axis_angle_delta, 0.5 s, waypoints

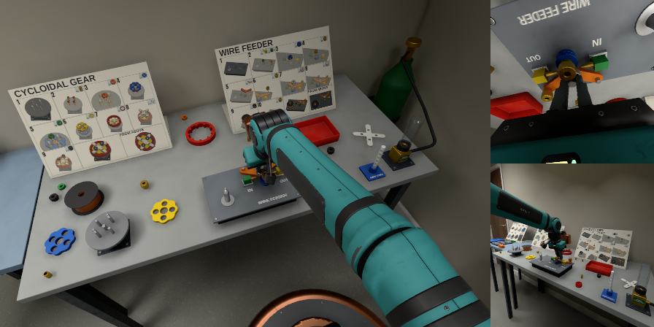R 535 58 80, 32 3 -95, -8 100 0, 16. Camera 16 186 734, 64 -10 -76, -22 -97 -6

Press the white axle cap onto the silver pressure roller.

position: 0.0 0.0 0.2; rotation: -0.05 0.35 -0.93 0.5; gripper: 3.1
